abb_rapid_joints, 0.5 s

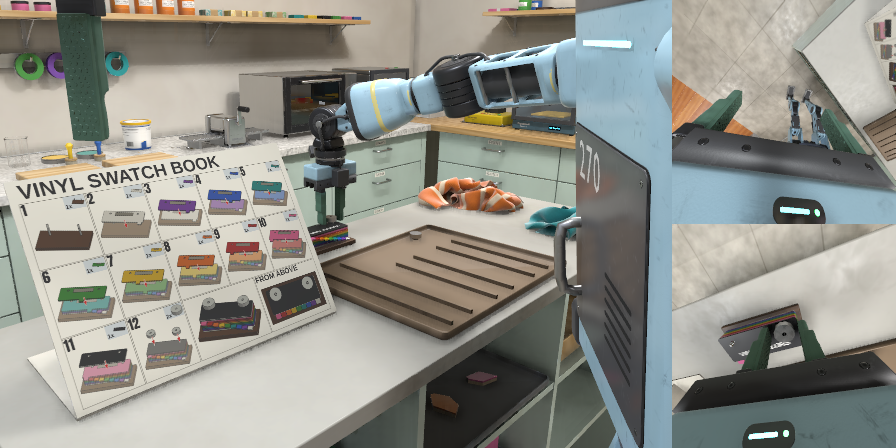R joints 86 57 -101 39 -78 72 -159, 475 -636 58, 0 0 -100, -64 -77 0, 38. L joints -26 143 37 92 132 -81 30, 451 301 385, 0 0 -100, 0 -100 0, 110. Torso joints 518. Base. Camera 230 571 434, 18 -94 -30, -98 -19 0
T_ROB_R: MoveAbsJ [86.0,56.6,-101.4,39.2,-77.6,72.2,-158.7], vmax, fine, tool0;
T_ROB_R: g_MoveTo 38.2;
T_ROB_L: MoveAbsJ [-25.9,143.2,37.2,91.6,132.4,-81.2,30.4], vmax, fine, tool0;
T_ROB_L: g_MoveTo 110.0;
Set_torso [518.3];
Set_base [0.0,0.0,0.0];

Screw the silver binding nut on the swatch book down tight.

T_ROB_R: MoveAbsJ [86.0,56.6,-101.3,39.3,-77.8,72.3,-161.0], vmax, fine, tool0;
T_ROB_R: g_MoveTo 0.2;
Set_base [0.1,0.1,0.0];
